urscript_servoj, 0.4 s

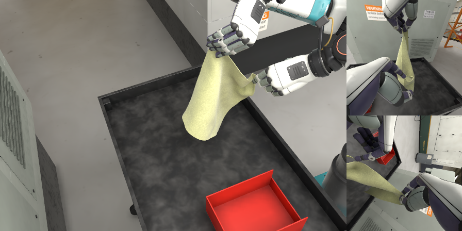R joints 114 37 -60 103 75 -92 -30, 563 -117 1230, 66 -39 -64, 32 92 -23, 0, tips 17 48 120, 21 62 122, 4 49 124, -13 50 120, -28 52 107. L joints 104 29 -68 129 63 -81 118, 437 -93 1108, 5 -65 -76, -100 -6 -1, 18, tips 15 -22 122, 15 -74 123, 6 -36 86, -9 -31 77, -18 -32 69. Torso joints 303. Camera 853 438 1698, -19 -64 -74, -93 36 -8
servoj([1.9863, 0.6457, -1.0429, 1.7919, 1.3127, -1.6135, -0.5175]) # right
rq_move(255) # right
set_thumb([0.017, 0.048, 0.120]) # right
set_index([0.021, 0.062, 0.122]) # right
set_middle([0.004, 0.049, 0.124]) # right
set_ring([-0.013, 0.050, 0.120]) # right
set_little([-0.028, 0.052, 0.107]) # right
servoj([1.8189, 0.5082, -1.1914, 2.2500, 1.1007, -1.4184, 2.0665]) # left
rq_move(206) # left
set_thumb([0.015, -0.022, 0.122]) # left
set_index([0.015, -0.074, 0.123]) # left
set_middle([0.006, -0.036, 0.086]) # left
set_ring([-0.009, -0.031, 0.077]) # left
set_little([-0.018, -0.032, 0.069]) # left
set_torso([0.303])

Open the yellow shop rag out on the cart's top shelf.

servoj([1.9435, 0.7169, -1.0020, 1.8911, 1.2910, -1.5077, -0.6366]) # right
set_thumb([0.018, 0.065, 0.112]) # right
set_index([0.021, 0.053, 0.120]) # right
set_middle([0.005, 0.041, 0.120]) # right
set_ring([-0.013, 0.051, 0.120]) # right
set_little([-0.028, 0.053, 0.107]) # right
servoj([1.7316, 0.6071, -1.1664, 2.2792, 1.0316, -1.3219, 2.0669]) # left
rq_move(202) # left
set_thumb([0.015, -0.021, 0.122]) # left
set_index([0.015, -0.074, 0.122]) # left
set_ring([-0.008, -0.031, 0.078]) # left
set_little([-0.018, -0.032, 0.071]) # left
